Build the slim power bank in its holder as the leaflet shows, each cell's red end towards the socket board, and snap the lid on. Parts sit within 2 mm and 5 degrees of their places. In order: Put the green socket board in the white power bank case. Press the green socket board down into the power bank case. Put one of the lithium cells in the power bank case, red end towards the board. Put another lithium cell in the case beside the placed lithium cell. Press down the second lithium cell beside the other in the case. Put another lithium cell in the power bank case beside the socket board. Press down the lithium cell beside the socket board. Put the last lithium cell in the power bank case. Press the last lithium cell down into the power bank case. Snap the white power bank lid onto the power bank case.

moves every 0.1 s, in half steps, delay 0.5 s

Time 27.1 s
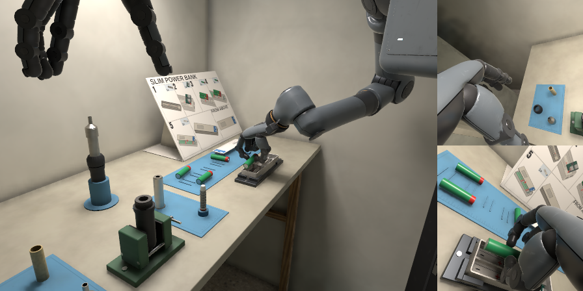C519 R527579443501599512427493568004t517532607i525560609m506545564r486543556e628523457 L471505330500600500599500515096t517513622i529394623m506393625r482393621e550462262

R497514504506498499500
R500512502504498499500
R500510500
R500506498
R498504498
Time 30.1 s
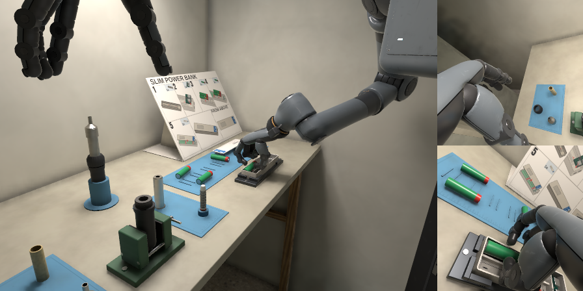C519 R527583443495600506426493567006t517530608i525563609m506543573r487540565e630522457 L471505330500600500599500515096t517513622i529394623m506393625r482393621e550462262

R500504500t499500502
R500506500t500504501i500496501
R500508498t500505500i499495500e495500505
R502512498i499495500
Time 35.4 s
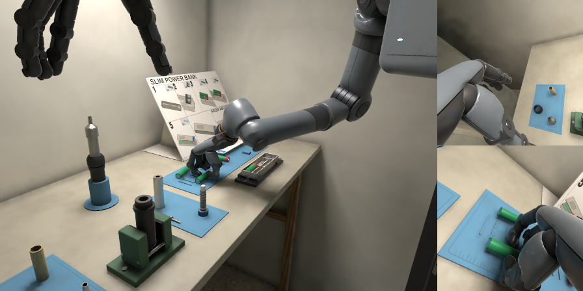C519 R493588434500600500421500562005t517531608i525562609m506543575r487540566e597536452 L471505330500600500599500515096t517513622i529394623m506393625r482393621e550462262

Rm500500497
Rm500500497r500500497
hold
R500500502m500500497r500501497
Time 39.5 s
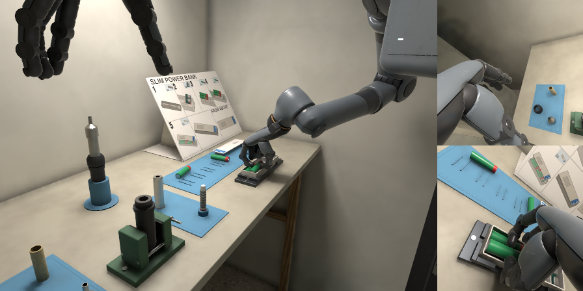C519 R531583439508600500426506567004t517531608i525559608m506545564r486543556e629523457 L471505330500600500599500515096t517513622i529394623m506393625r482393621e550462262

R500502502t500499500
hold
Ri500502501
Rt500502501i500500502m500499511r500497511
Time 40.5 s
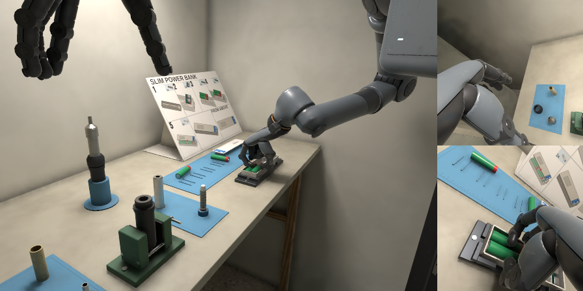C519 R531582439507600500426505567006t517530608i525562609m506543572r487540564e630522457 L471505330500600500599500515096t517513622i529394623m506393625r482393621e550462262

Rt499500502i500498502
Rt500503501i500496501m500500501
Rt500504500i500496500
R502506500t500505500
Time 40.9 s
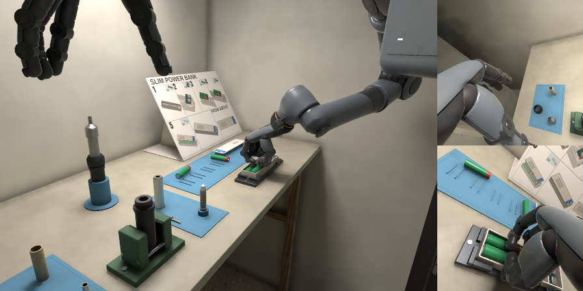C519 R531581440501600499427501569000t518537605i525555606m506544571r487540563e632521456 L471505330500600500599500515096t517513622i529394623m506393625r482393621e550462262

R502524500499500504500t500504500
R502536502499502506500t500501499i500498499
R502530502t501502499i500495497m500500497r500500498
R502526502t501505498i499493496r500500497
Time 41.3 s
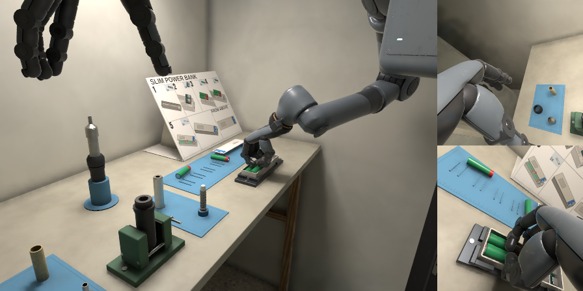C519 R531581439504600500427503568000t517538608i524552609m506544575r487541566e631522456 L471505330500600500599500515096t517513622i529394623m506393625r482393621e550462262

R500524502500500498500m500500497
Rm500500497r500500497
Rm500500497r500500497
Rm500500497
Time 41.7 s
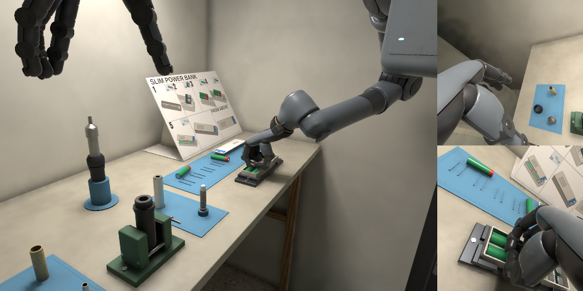C519 R531584439500600499427500569000t517540605i524551608m506544575r487541566e632522455 L471504330500600501599500515096t517513622i529394623m506393625r482393621e550462262

R502522502i500495498r500500498
R502514500t501501501i500499499m500500501r500500501
R500502502t501496502i501506501m500500504r500500504
R493486503t501493503i501509502m500500506r500500506
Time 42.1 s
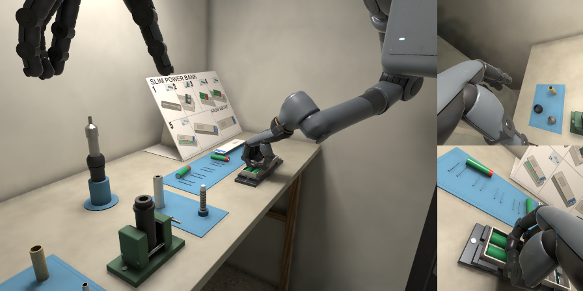C519 R530584439499600500427500569000t517540605i524550607m506544570r487541562e632522455 L471505330500600500599500515096t517513622i529394623m506393625r482393621e550462262

R479470502500498498500t500494503i501507502e482504511
R459458500500496500500t500491501i501509501e462514515
R441460501500494500500t500490500i501510500
R424470504500492500500i501508500
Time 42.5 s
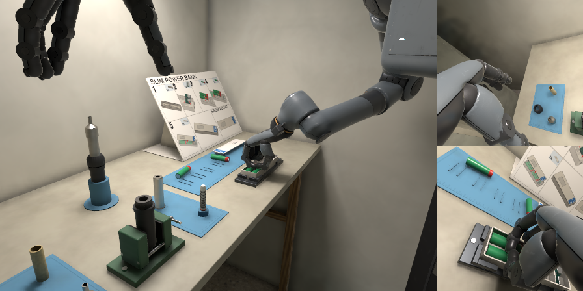C519 R530584439500600499427501569000t517540605i524551607m506544570r487541562e632522455 L471505330500600500599500515096t517513622i529394623m506393625r482393621e550462262

R409480507500490500500
R400486509500490500500e408526511
R398492509500492500500e404520510
R398502509502490500500e407514505
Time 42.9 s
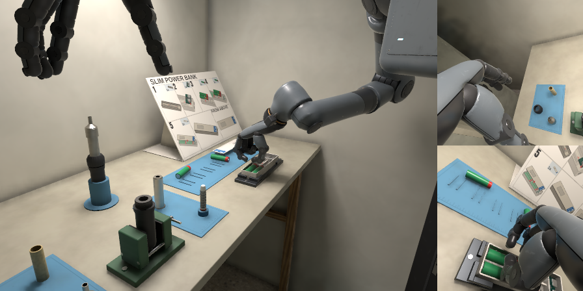C519 R522576440500600499425501567006t518530607i525563609m506544575r487541567e625525457 L471505330500600500599500515096t517513622i529394623m506393625r482393621e550462262

R402510510500490502500e414510500
R413518508500492502500e425506496
R426522504500494502500e438502494
R449524502500496502500
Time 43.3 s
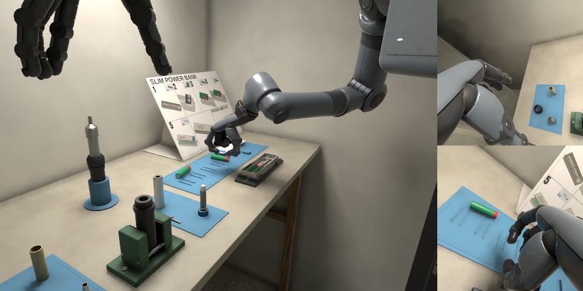C519 R501573441501600499421501561013t518526607i526567609m506544575r487541567e604531459 L471505330500600500599500515096t517513622i529394623m506393625r482393621e550462262

R469522502
R487516502500498502500
R498510502
hold
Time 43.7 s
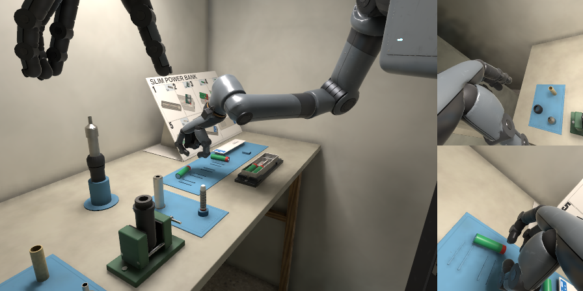C519 R481577442501600499417501556013t518525607i526567609m506544575r487541567e587532458 L471505330500600500599500515096t517513622i529394623m506393625r482393621e550462262

hold
R500508498502498500500
R499516496
R498520498500496500500
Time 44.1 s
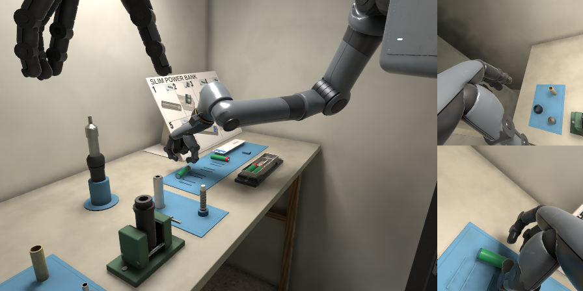C519 R477580443501600499416501555013t518525607i526567609m506544575r487541567e584533457 L471505330500600500599500515096t517513622i529394623m506393625r482393621e550462262

R498522500500496500500
R498524500
R500520498t500502500i500497500
R500514498t500505500i500495500
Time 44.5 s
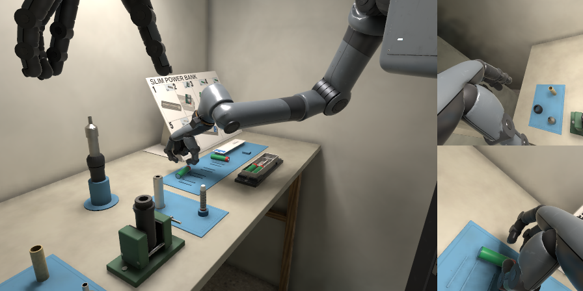C519 R476582442500600500416500554013t518525607i526567609m506544575r487541567e584533457 L471505330500600500599500515096t517513622i529394623m506393625r482393621e550462262

R500508500
R500504500
Rt500499500i500499499r500500499
Rt500501499i500497498m500500497r500500497
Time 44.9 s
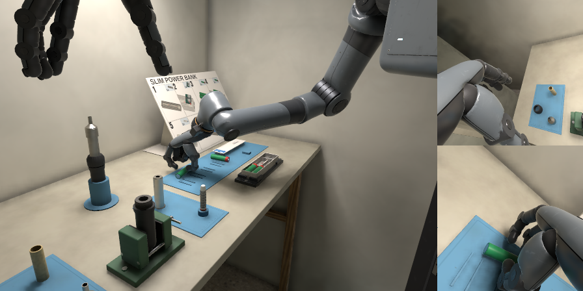C519 R476587442500600500415500552013t518526607i526567609m506544575r487541567e584533456 L471505330500600500599500515096t517513622i529394623m506393625r482393621e550462262

Ri500498498
Rt500503499i500497499m500500497r500500497
Ri500498500m500500497r500500497
Ri500498500m500500497
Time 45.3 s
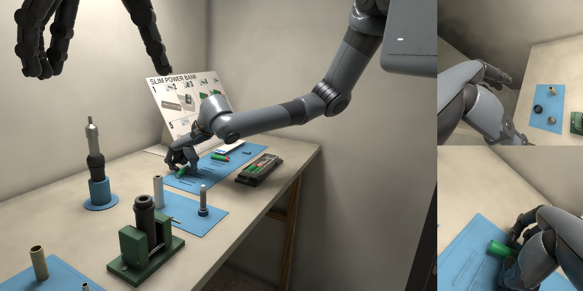C519 R476588442500600500415500552007t518530607i525562609m506544575r487541567e584533456 L471505330500600500599500515096t517513622i529394623m506393625r482393621e550462262

R500502500t500503499i500497499
Rt501504499i500496499m500500498r500501498
Rt501505499i500495499m500500498
R502502502i500494498m500500497r500501498
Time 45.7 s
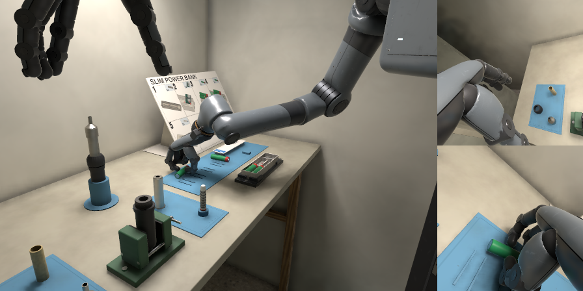C519 R476588442500600500415500552005t517530606i525560608m506544571r487541563e584533456 L471505330500600500599500515096t517513622i529394623m506393625r482393621e550462262

Rt501506498i500493497r500501498
Rt501507498m500501498r500501498
Ri500492496m500501498r500501498
hold
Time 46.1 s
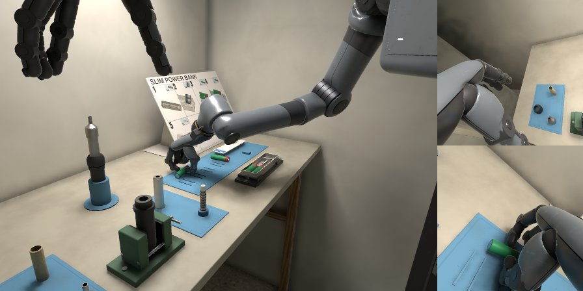C519 R476588442500600500415500552004t517531607i525560608m506544568r487542560e584533456 L471505330500600500599500515096t517513622i529394623m506393625r482393621e550462262

hold
R500498500
R502488498
R510472502
R525460507502502500500
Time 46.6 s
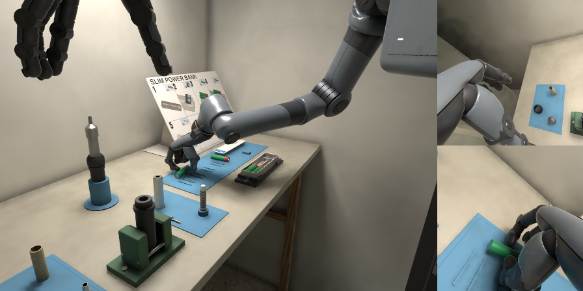C519 R476588442500600500415500552005t517531607i525559609m506545565r486543558e584533456 L471505330500600500599500515096t517513622i529394623m506393625r482393621e550462262

R547454511504506501500
R566454517504508501500e557488523
R584464520504508499500
R598476521506508499500
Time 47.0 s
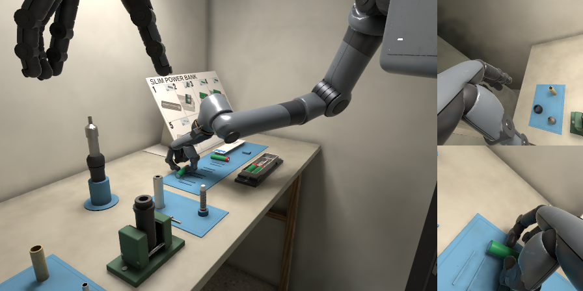C519 R477586442500600500415500552005t517531607i525559609m506545565r486543557e585533456 L471505330500600500599500515096t517513622i529394623m506393625r482393621e550462262

R605486524506510499500
R607494527506512499500e600468507
R608502529506512499500e601460505
R605510528506510499500e598456497
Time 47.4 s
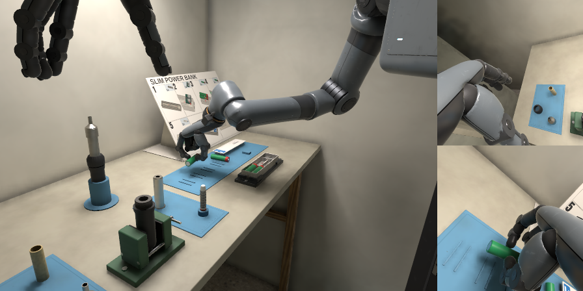C519 R488576445500600503417498556005t517531608i525559609m506545564r486543557e597531461 L471505330500600500599500515096t517513622i529394623m506393625r482393621e550462262

R600516521506510499500e589456491
R589518515504508499500
R565520511504506499500
R541520508502504498500
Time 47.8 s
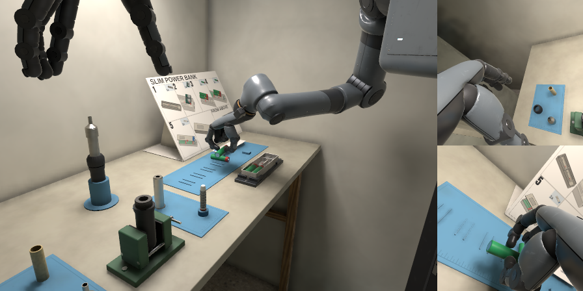C519 R511574451500600507422495562005t517531608i525559609m506545564r486543557e619524462 L471505330500600500599500515096t517513622i529394623m506393625r482393621e550462262

R520516504
R506510501
hold
hold
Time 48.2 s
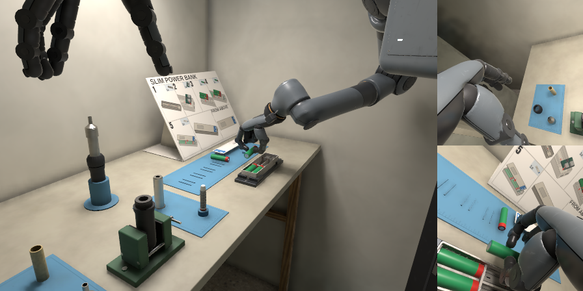C519 R532577456501599511426493567005t517530608i525559609m506545564r486543557e636515460 L471505330500600500599500515096t517513622i529394623m506393625r482393621e550462262

R500500500
hold
R500500500502500500500
R502502502506500499500
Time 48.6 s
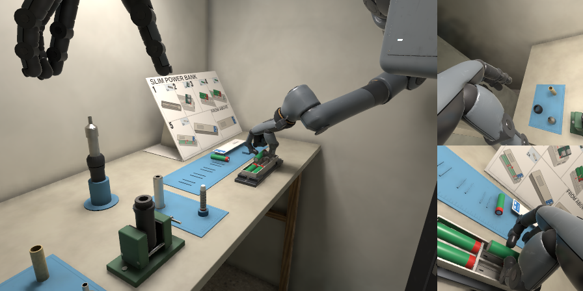C519 R536580457501599512427493568005t517531608i525559609m506545564r486543557e638514459 L471505330500600500599500515096t517513622i529394623m506393625r482393621e550462262

R502506502511498498500
R500508500
R500508500
R500506500
R498502498
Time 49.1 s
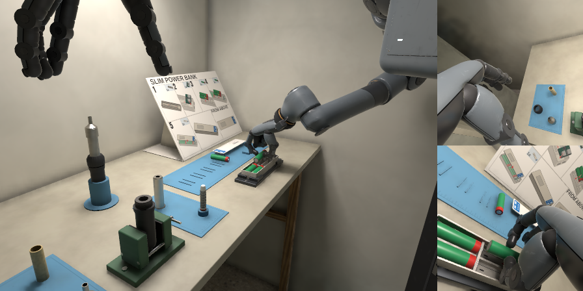C519 R536580457502599514427492568005t517531608i525559609m506545564r486543557e638514459 L471505330500600500599500515096t517513622i529394623m506393625r482393621e550462262

R499500496498500502500
R499500496495500503500
R500502498491500504500
R500504500489500506500
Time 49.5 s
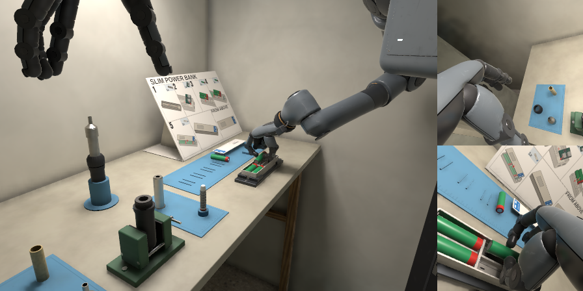C519 R536582457502599517426490567005t517530608i525558608m506545564r486543557e637515459 L471505330500600500599500515096t517513622i529394623m506393625r482393621e550462262

R500504502491500506500
R502502502493500505500t501506497i499495497m500500499r500500499
R502500500495500503500t501502499i500498499e503490505
Rt500499500i500501500m500500501r500500501
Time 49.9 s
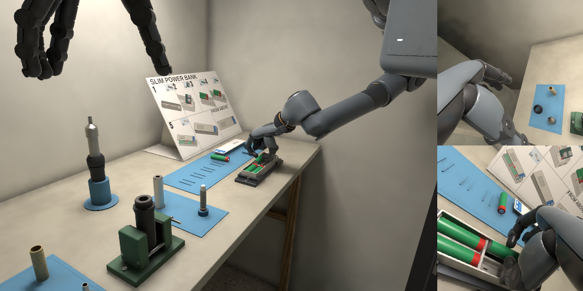C519 R536582457500599513426491567005t517530608i525558608m506545564r486543557e638515458 L471505330500600500599500515096t517513622i529394623m506393625r482393621e550462262

Rt500498500i500502500m500500501r500500501
Rt500497500i500503500
Ri500503500
Rt500499500i500503500m500499503r500499502
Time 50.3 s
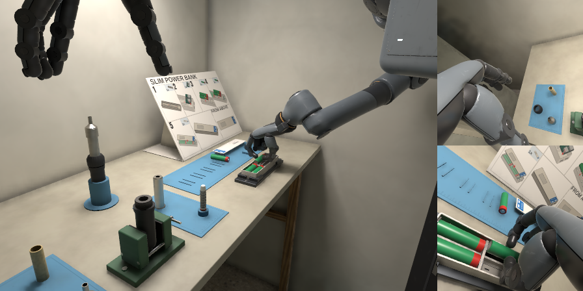C519 R536583457496600507427492568005t517530608i525559609m506545564r486543557e640513459 L471505330500600500599500515096t517513622i529394623m506393625r482393621e550462262

Rt500501500m500500505r500499505
Rm500499507r500499505
Rm500500506r500499505
Rm500500505r500499504
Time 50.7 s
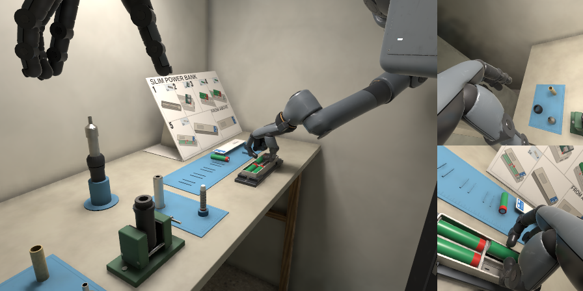C519 R536583457496600507427492568008t517528607i525561608m506545565r486543558e640512459 L471505330500600500599500515096t517513622i529394623m506393625r482393621e550462262

R500498500t500503500i500498500m500500503r500499504
R502490502500500502500t500502500i500499500r500499502
R503484505499502506500t501504499i500497499m500500498r500500499
R503488507498502508500t500503500i500496500m500500501r500500501
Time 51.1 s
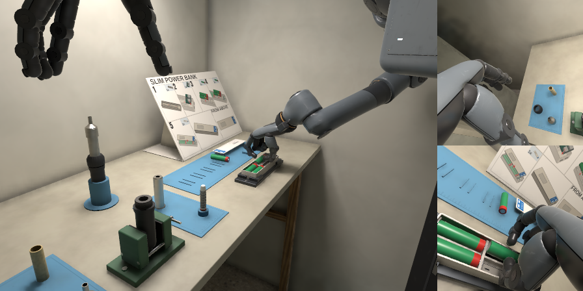C519 R536583457496600507427492568008t517529608i525563608m506544572r487542563e640512459 L471505330500600500599500515096t517513622i529394623m506393625r482393621e550462262

R505496505499500506500t500503500m500500501r500500501
R504500503i500496501
R502502502t500503500i500496500
R500506502t500503500i500495500
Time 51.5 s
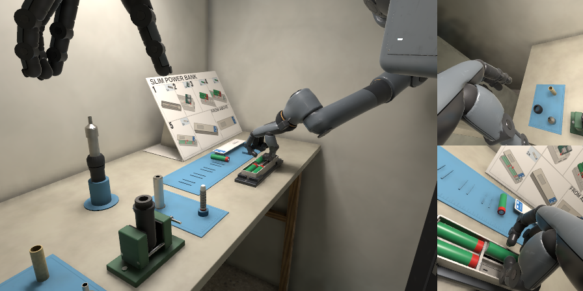C519 R536581457494600507427491568005t517531607i525562608m506544574r487540566e641511459 L471505330500600500599500515096t517513622i529394623m506393625r482393621e550462262

R500508500t500504500i500495500
R500508498t500504500i500495500
R500512500
R498516500t500502501
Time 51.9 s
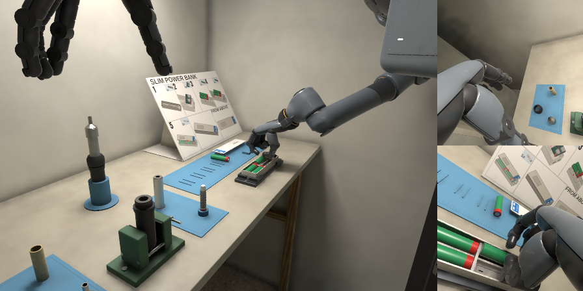C519 R536581458492599506427490568000t518534607i525557609m506544575r487540567e643510458 L471505330500600500599500515096t517513622i529394623m506393625r482393621e550462262

R498518500t500502501
R498518498i500499500
R500518498t500502501
R500520498t501498501i500499500
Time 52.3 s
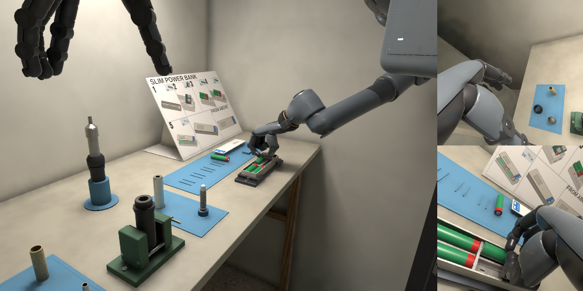C519 R536582458491599506428490568000t517539606i524551609m506544575r487540567e642511458 L471505330500600500599500515096t517513622i529394623m506393625r482393621e550462262

R500522498t501501500i500496498m500500498r500500498
R500522498498500498500t502504499i500493497m500500497r500500497
R500520498t502505499i500493497
Rm500500497r500500497
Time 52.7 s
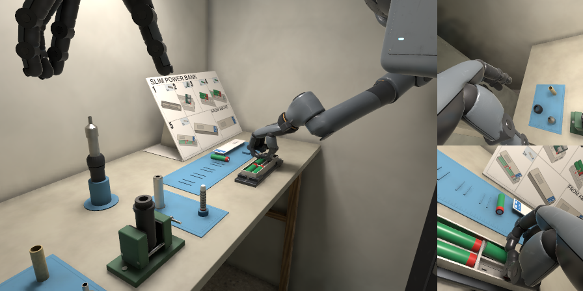C519 R536583458491599506428489568000t517541606i524551609m506544575r487540567e642511457 L471505330500600500599500515096t517513622i529394623m506393625r482393621e550462262

Rt502504499m500500497r500500497
R500520498m500500497r500500497
R500522498m500500497r500500497
R498524498m500500497r500500497
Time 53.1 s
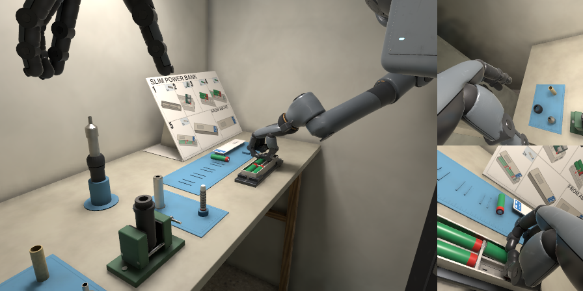C519 R536583458490599506428489568000t517541605i524550607m506544572r487540564e642512457 L471505330500600500599500515096t517513622i529394623m506393625r482393621e550462262

Rm500500497
R499526496m500500497r500501497
Rm500500497
hold
Rm500501498r500501499
